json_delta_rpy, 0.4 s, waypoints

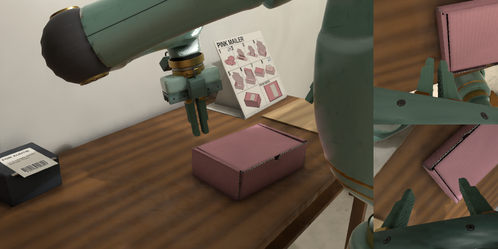R 280 -67 164, 15 40 -91, 16 89 42, 70. L 324 237 146, -13 -15 -98, -16 -97 17, 8. Base. Camera -317 619 463, 81 -44 -38, -48 -88 0

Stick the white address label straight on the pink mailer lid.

{"right": {"position": {"x": 0.1, "y": -0.1, "z": -0.1}}, "left": {"position": {"x": 12.0, "y": 63.7, "z": -0.5}, "rotation": {"roll": 14.6, "pitch": -10.5, "yaw": -10.4}}}
